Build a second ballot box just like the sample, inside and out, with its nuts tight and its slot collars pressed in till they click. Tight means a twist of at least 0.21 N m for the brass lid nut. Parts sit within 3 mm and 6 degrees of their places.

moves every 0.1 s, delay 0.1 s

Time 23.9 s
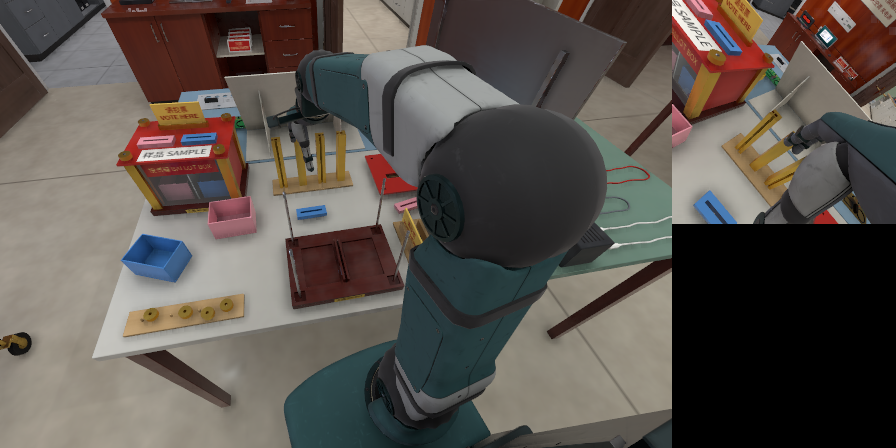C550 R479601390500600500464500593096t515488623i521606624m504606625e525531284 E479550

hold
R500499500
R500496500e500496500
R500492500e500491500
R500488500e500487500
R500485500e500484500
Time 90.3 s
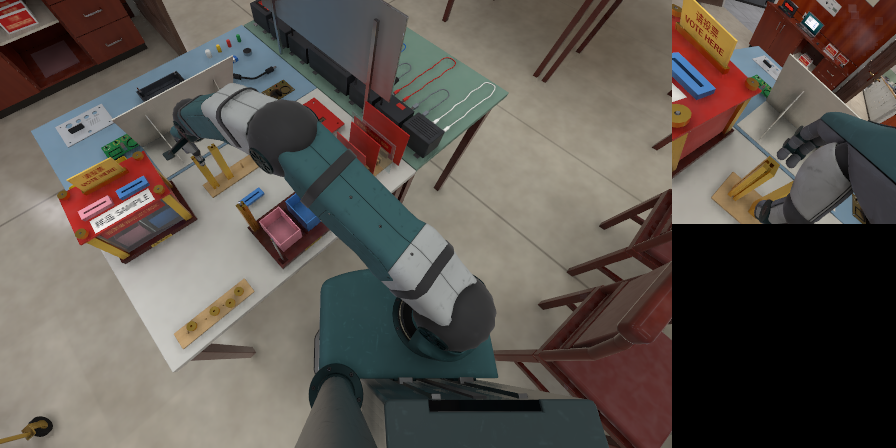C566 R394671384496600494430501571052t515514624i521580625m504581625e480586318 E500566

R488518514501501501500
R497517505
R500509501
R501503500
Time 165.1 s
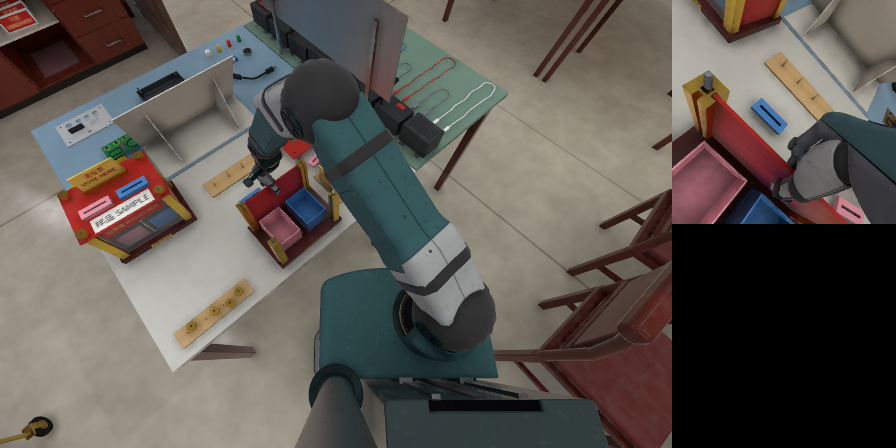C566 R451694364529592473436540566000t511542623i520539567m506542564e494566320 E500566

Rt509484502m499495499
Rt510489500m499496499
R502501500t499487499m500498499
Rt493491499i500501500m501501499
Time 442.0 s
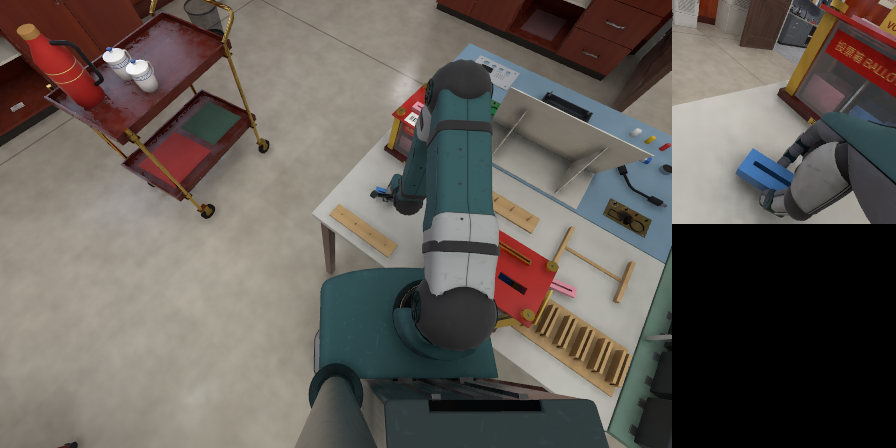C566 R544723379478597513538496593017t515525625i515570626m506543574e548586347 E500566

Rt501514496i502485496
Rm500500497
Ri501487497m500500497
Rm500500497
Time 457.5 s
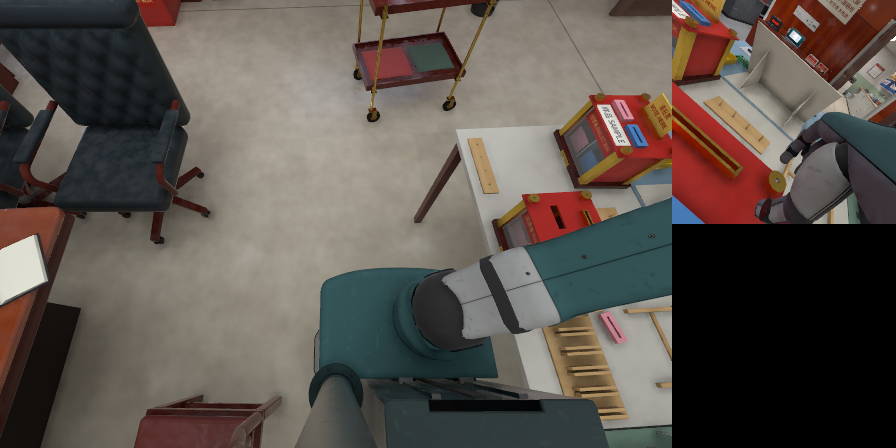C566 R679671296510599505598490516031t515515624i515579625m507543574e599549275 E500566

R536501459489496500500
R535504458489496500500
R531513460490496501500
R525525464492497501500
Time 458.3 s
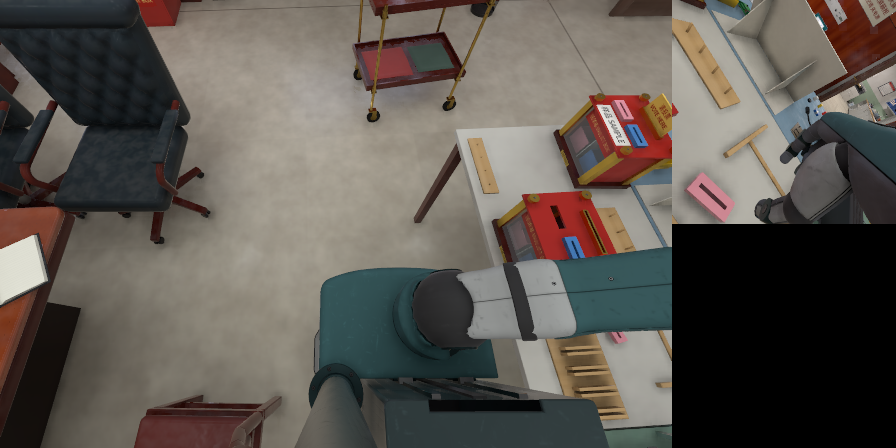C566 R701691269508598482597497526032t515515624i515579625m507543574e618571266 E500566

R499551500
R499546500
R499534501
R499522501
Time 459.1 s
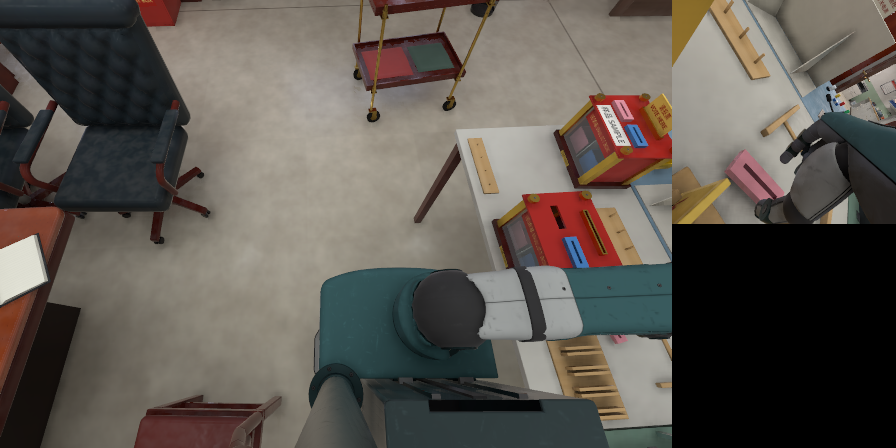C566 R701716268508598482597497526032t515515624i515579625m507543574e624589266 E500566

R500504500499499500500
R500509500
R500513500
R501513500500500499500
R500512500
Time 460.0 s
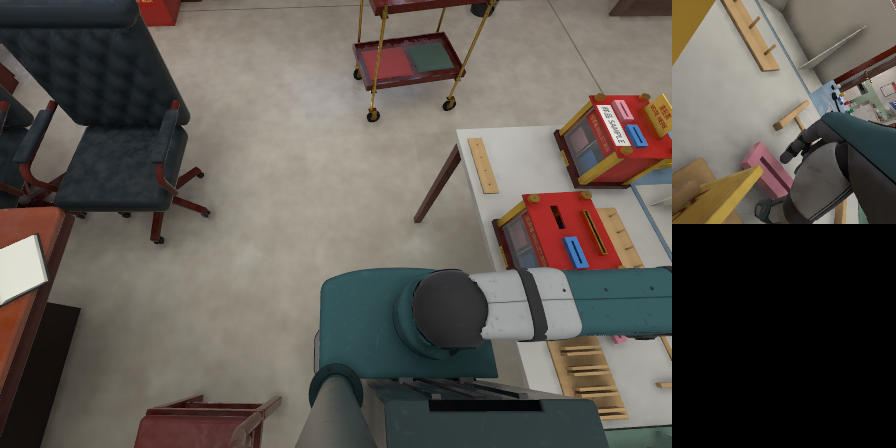C566 R701723268509598481596496527032t515515624i515579625m507543574e626596266 E500566

Rt500506500i500495500
hold
Ri500495500
Rt500504500i500495500
Rt500504500i500495500
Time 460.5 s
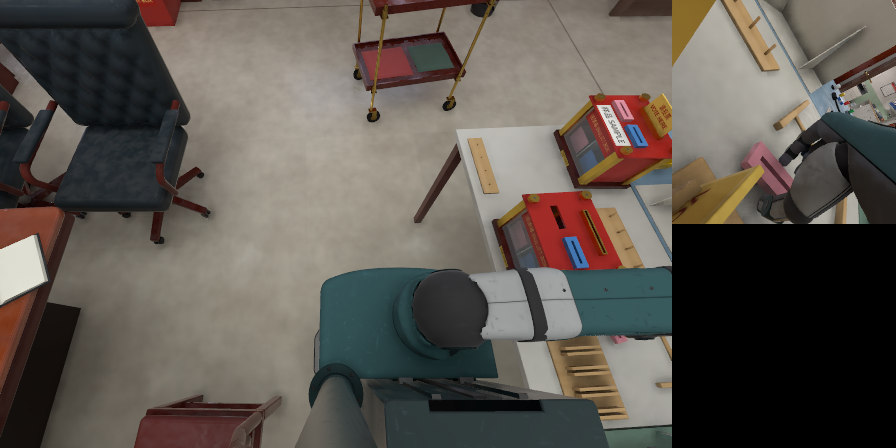C566 R701723268509598481596496527023t515520624i515574625m507543574e626596266 E500566

Rt500504500i500495500
Rt500504500i500495500
Rt500504500i500495500
Rt500502500i500498500
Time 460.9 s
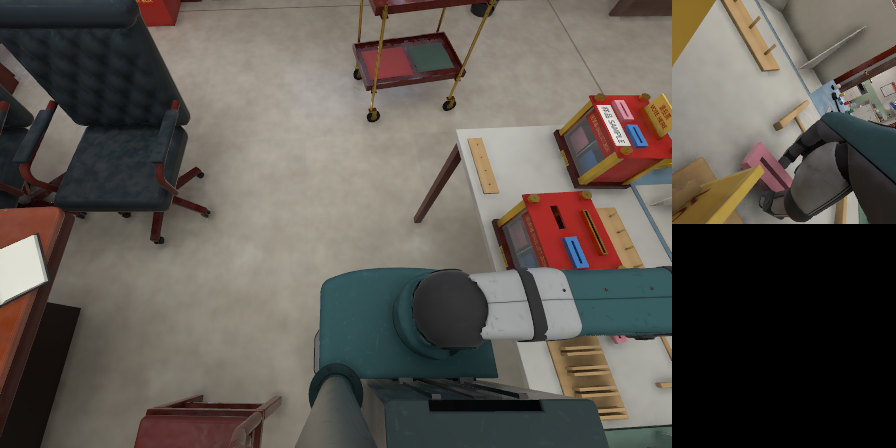C566 R701723268509598481596496527017t515524625i515569626m507543574e626595266 E500566

Rt501507498i501493498m500500498
Rt501512497i502488497m500500497
Rt501514496i502486496m500500497
Rt501515496i502486496m500500497
R500500500501501500500m500500497
R501500499505507501500t501514497m500500497
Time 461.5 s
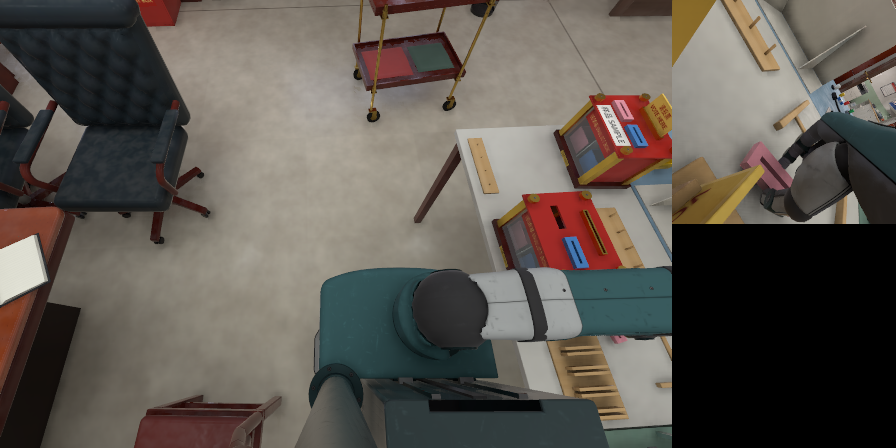C566 R701723268509598482596496526015t515526624i516567625m507543570e626596266 E500566

R501500498510513502500m500500497
R500500498513516502500
R500500498513517501500m500500497
R500500498513517500500
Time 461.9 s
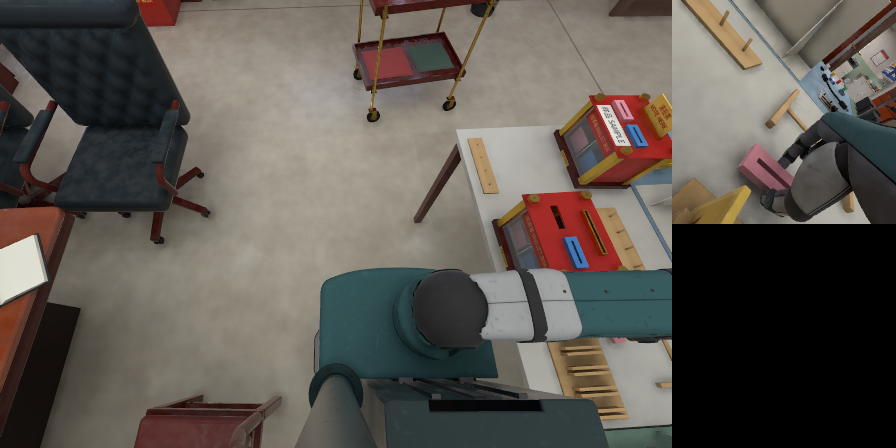C566 R701723268504600497600496503015t515526624i516567625m507543566e626596265 E500566

R500501498513516500500
R500501497512516499500m500501498
R499501497513516498500
R498501498513517497500
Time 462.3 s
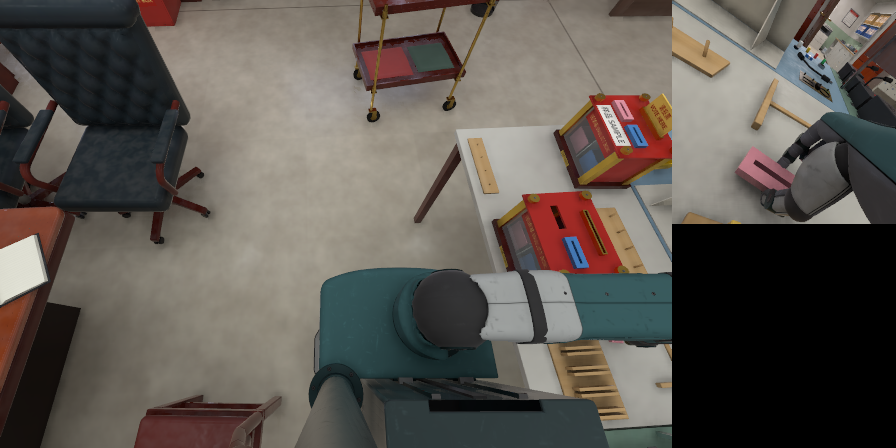C566 R702723268507599515597496477015t515526624i516567625m507544564e626596263 E500566

R498501498514517495500
R498501498514516494500
R498502498514516493500
R498502498515516491500
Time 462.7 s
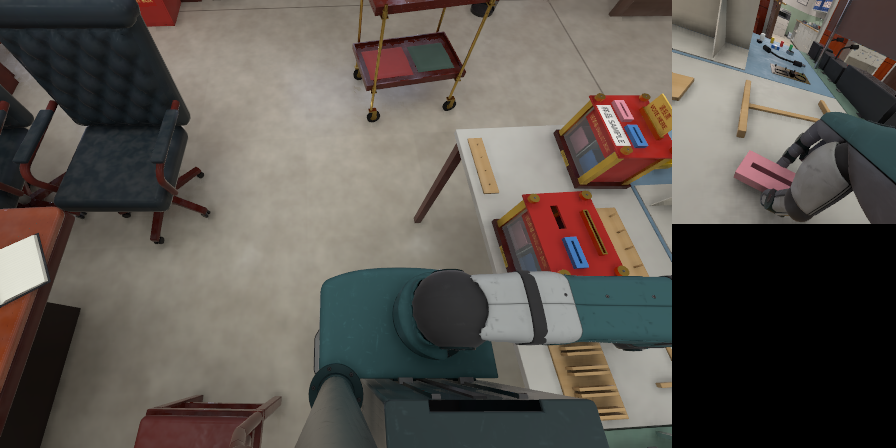C566 R701723268522592532588496453015t515526624i516567625m507544563e626597262 E500566

R496502498515515491500
R497501499510509494500
hold
hold
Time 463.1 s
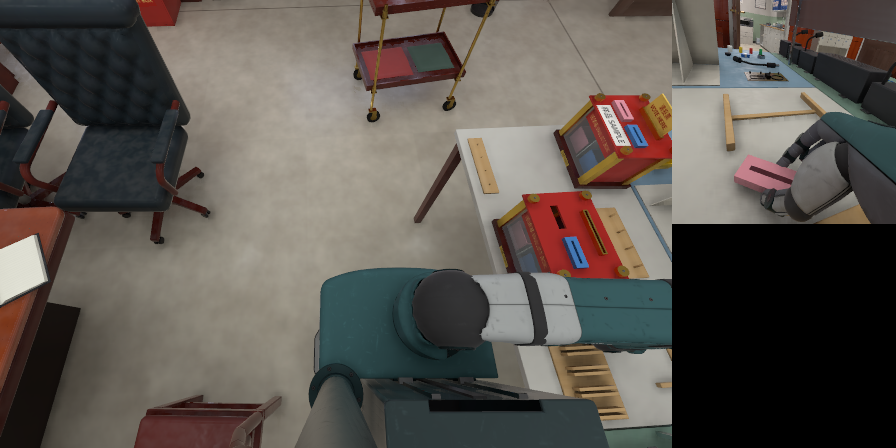C566 R701723267535584541580497440015t515526624i516567625m507544563e627600262 E500566

R501492500500500500500
R501482500
R500468500t503514496m500501499
R499456500
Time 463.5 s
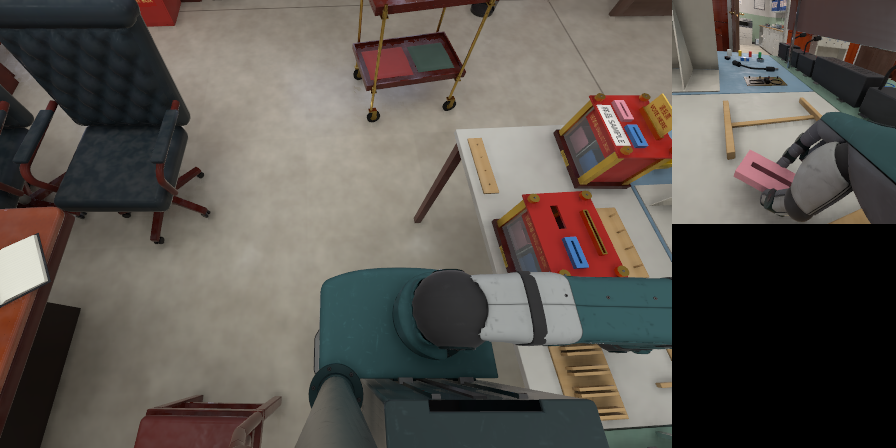C566 R701716267535584541580496440016t515525624i516567625m507545563e625592262 E500566

R500449500
R500446501500500500500
R500446501
R500445501
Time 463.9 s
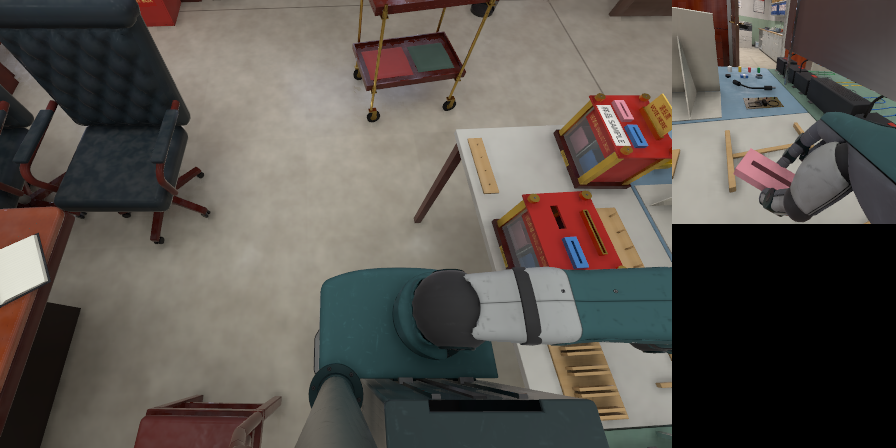C566 R701693267535584541580496440016t516525624i516567625m507545562e618573262 E500566

R500445503
R499447507500498500500
R494453519499496501500
R490460531498493501500
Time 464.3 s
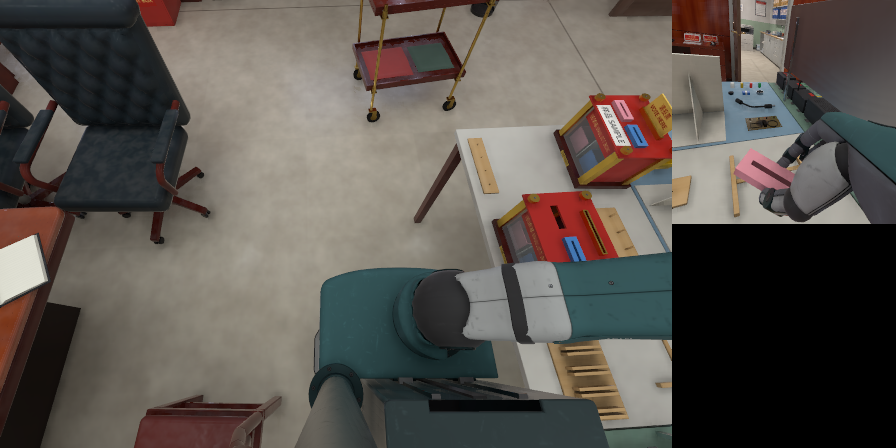C566 R700670271534584542581496442016t516525624i516567625m507545562e607556264 E500566

R485474542497490501500
R481487548497488501500
R478495551497488501500
R476499551497487500500
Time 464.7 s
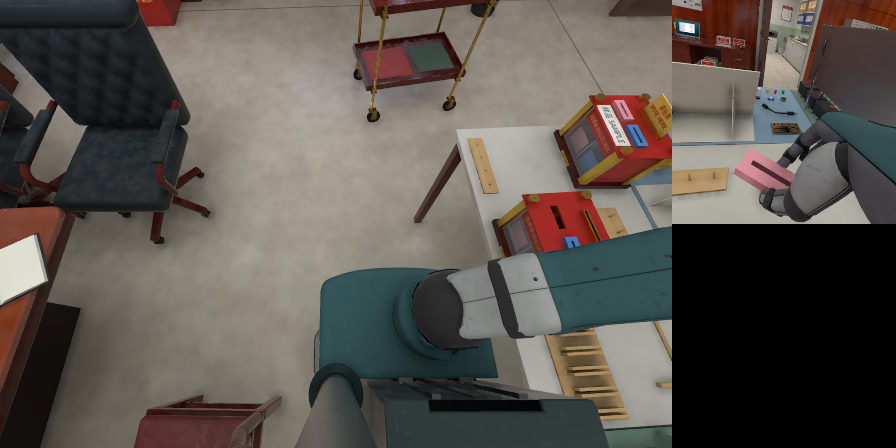C566 R693663287527586543589495454016t516525624i516567625m507545562e601550269 E500566

R473500550497487500500
R471500549497487501500
R470500548497487501500
R468499547497487500500
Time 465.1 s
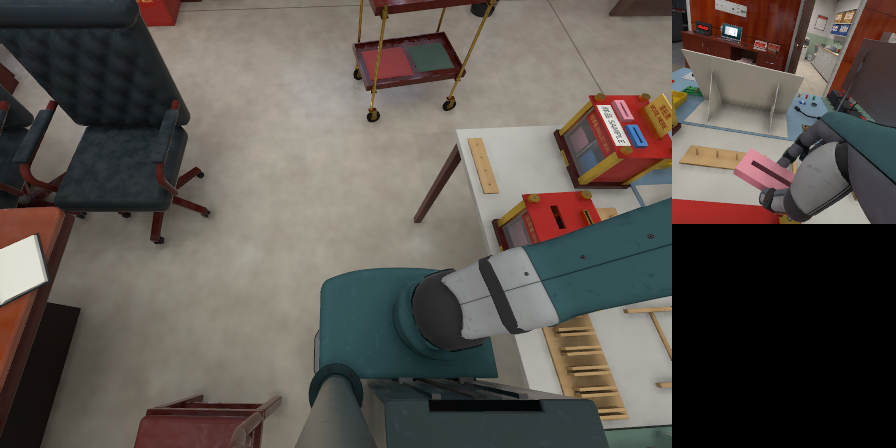C566 R679663310517589542597493475016t516525624i516567625m507545562e595546279 E500566

R465500545497486500500
R463500543497486500500t500514497
R461500542497486500500
R461502539497487500500
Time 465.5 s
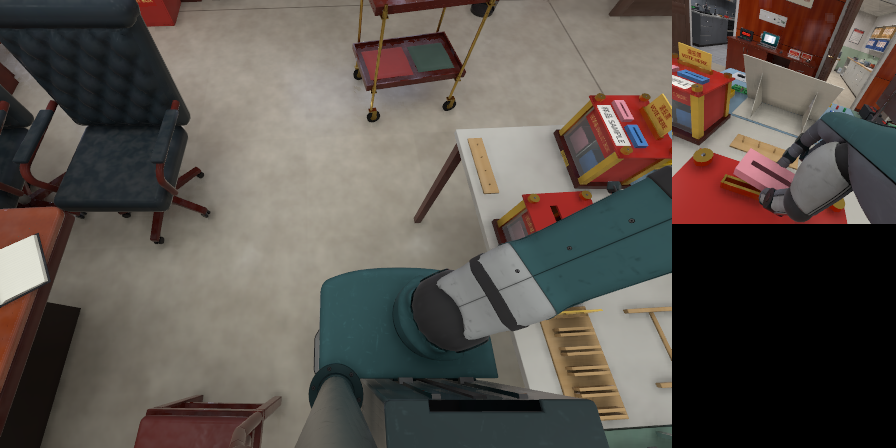C566 R663663327509591540600492496016t516525624i516567625m507545562e589543286 E500566

R468513530498489500500
R478525521499493500500
R489526512500496500500
R496519505
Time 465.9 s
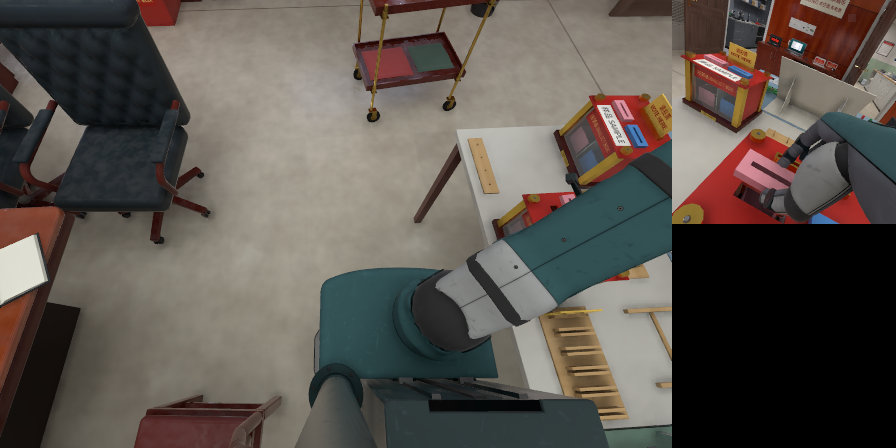C566 R653671336505592539599491508016t516525624i516567625m507545562e590546292 E500566

R498510501
hold
hold
hold
R502501500500501503500
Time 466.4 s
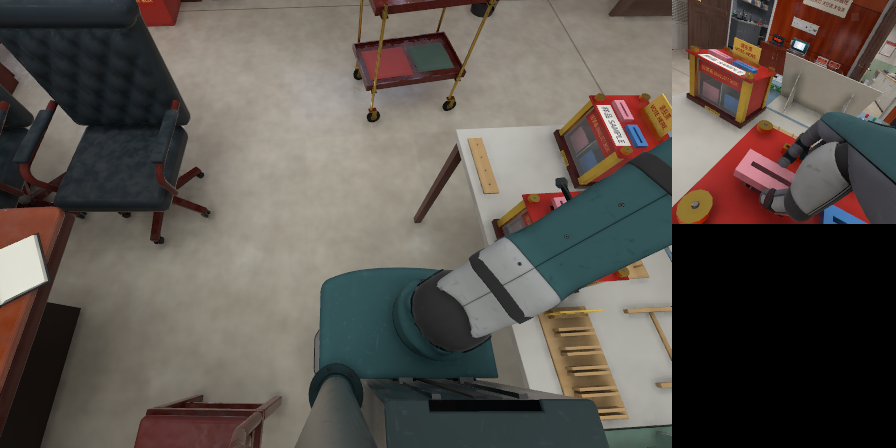C566 R652674337505592539599491508016t516525624i516567625m507545562e592548293 E500566

R503502499499502505500
R503503498499502506500
R502502498499502506500
R501501499
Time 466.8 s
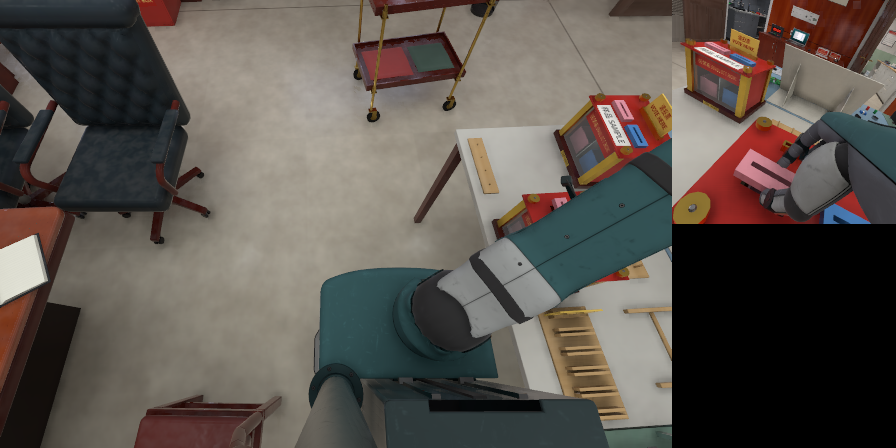C566 R653675336499593538600499505016t516525624i516567625m507545562e592548293 E500566

R501500499500501501500
hold
R500500500
hold
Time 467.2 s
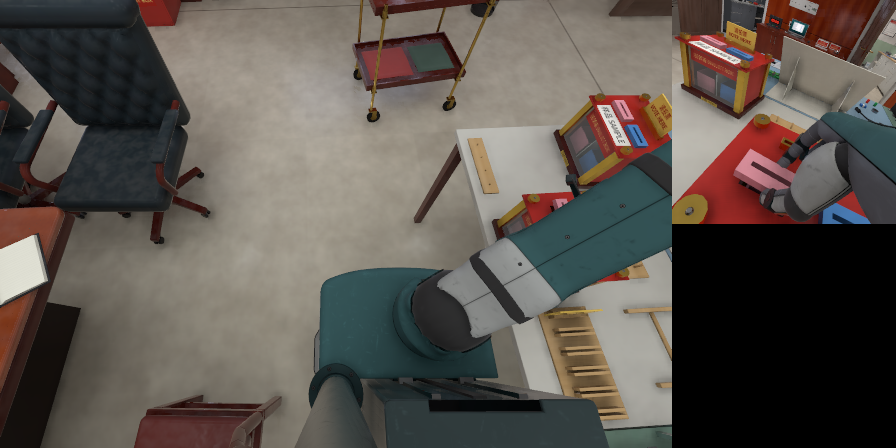C566 R653675336498593538600501504016t516525624i516567625m507545562e592548293 E500566

R499502500
R499505500499499500500
R499505500
R500504500
R500504498
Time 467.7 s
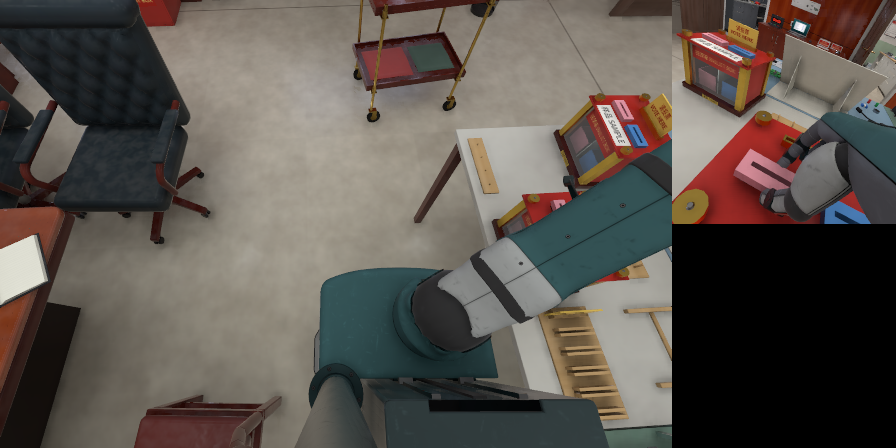C566 R653677336497593537600501505016t516525624i516567625m507545562e593549294 E500566

hold
R500502499
R500503499
hold
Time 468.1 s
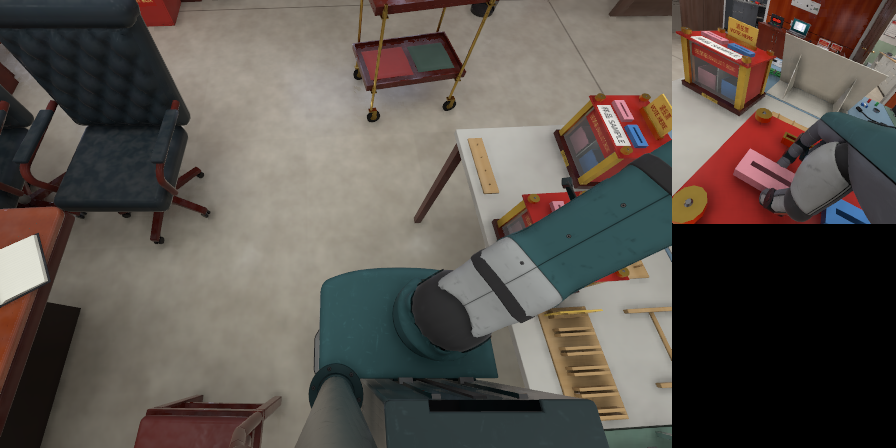C566 R653678336498593537600501505016t516525624i516567625m507545562e594550294 E500566

R499502500t500512497i501488497
R500503501
R500504501
Rt501513497i502487496
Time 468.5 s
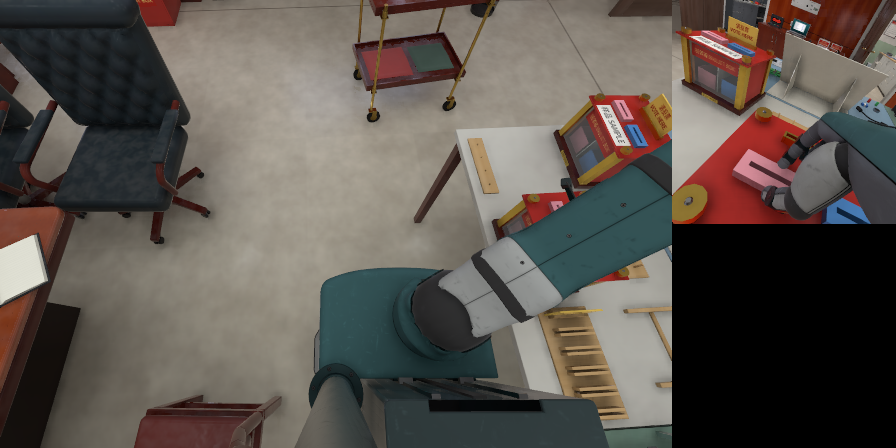C566 R653678336498593537600501505012t516528624i516564625m507545563e595550294 E500566

R500504501500500500500
hold
R500504501t500502500i500498500m499498511
R501500500t500507499i500493499m499498509
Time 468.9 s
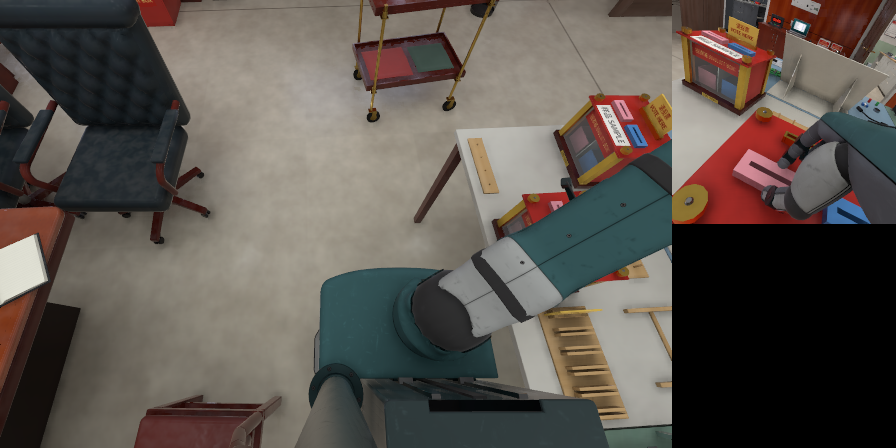C566 R653678336498593537600501505011t516529624i516565625m507545562e595550294 E500566

Rt500513497i501487497m500500503
R501501501t501514496i502486496m500500497
Rt501515496i502486496m500500497
Rt501513497i502489497m500500498
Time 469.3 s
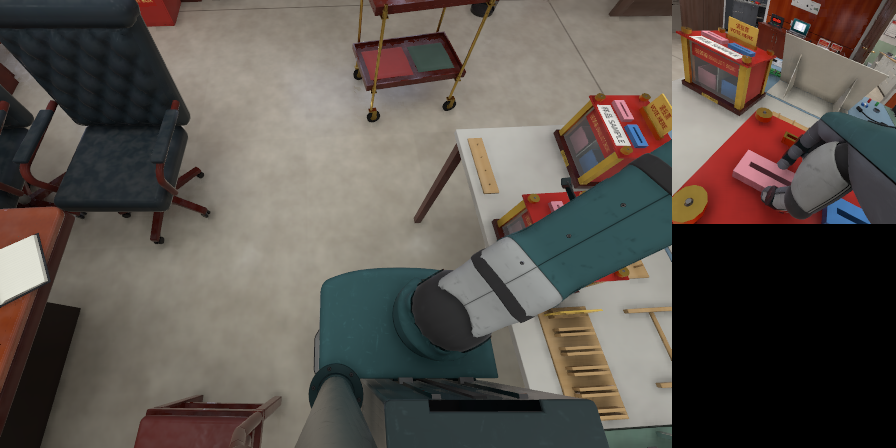C566 R653678336498593537600500505010t515529624i516564625m506544568e594550294 E500566

R500502501t500505499i500496499m500500501
R500504501t500498500i500502500m500500503
Rt500495500i500505500
Rt500489500i500512500m500500503
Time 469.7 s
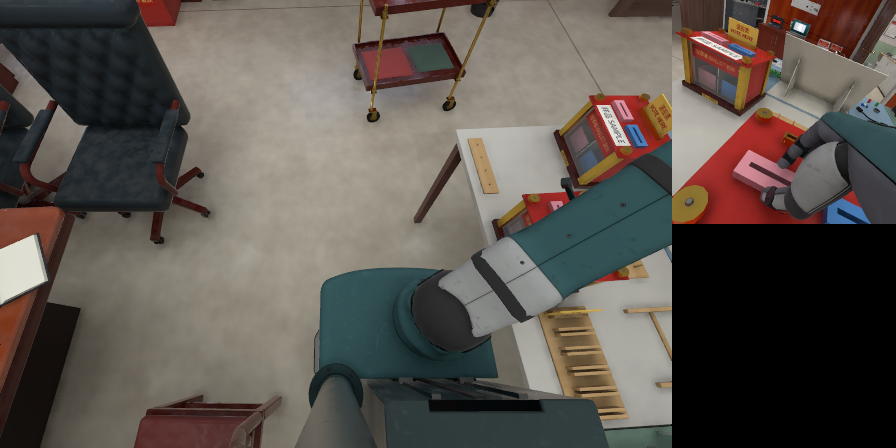C566 R653678336498593537600500505014t516526624i516566626m506544570e595550294 E500566

Ri499509500m500500503
Rt499494500i499507500
Rm500500502
Ri500501500
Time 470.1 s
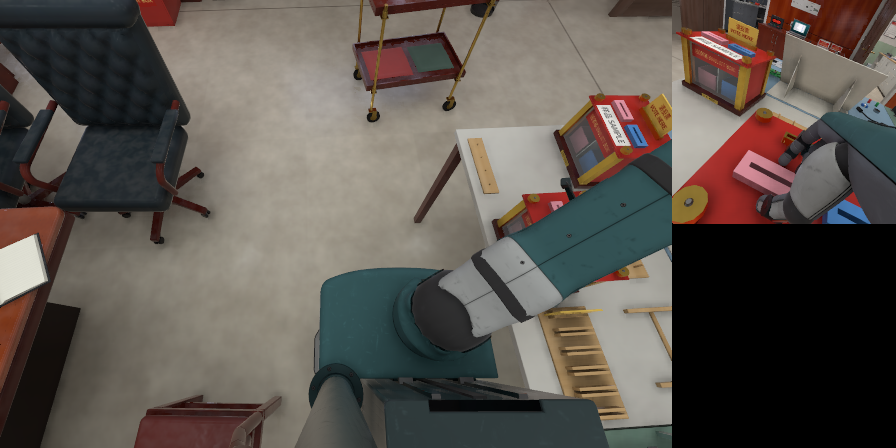C566 R653678336498593537600500505029t515517624i515577625m507544573e595550294 E500566

hold
Ri500499500
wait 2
R500499500
R500494500
R500490501
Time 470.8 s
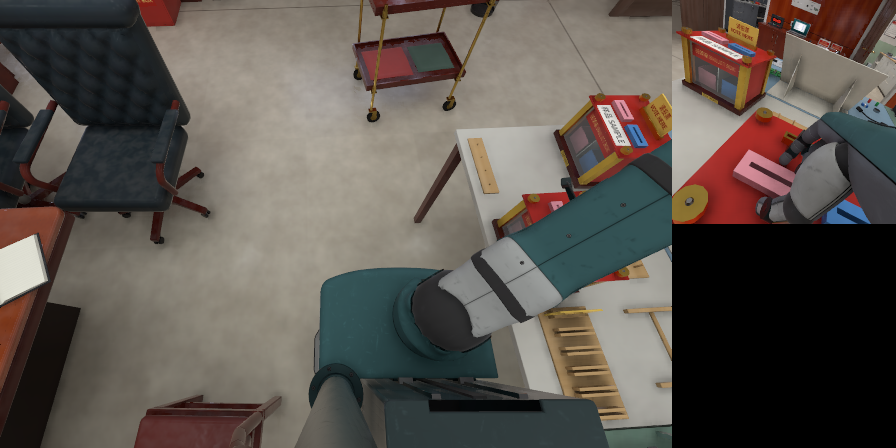C566 R653677336498593537600501505029t515517624i515576625m506544574e593549294 E500566

R499489500
hold
hold
R501500500
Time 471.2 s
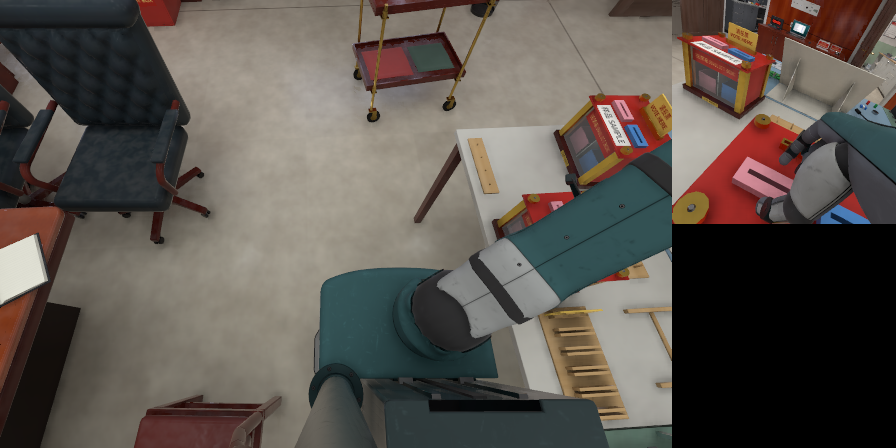C566 R653674336498593537600500505029t515517624i515576625m506544574e592547293 E500566

hold
hold
hold
R505499501502500496500
R511499502503500493500
